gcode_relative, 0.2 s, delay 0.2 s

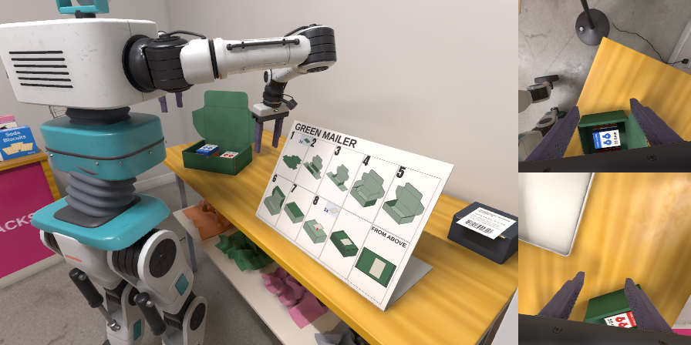R 483 -268 893, 11 19 -98, -86 51 0, 72. L 524 174 1005, 0 0 -100, 100 0 0, 90. Base. Camera -468 -657 1264, 83 37 -42, 39 -92 -3

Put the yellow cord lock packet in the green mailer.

T1 G91 G1 X-0.9 Y-44.0 Z-1.0 A-0.1 B0.1 C17.0 S71.8
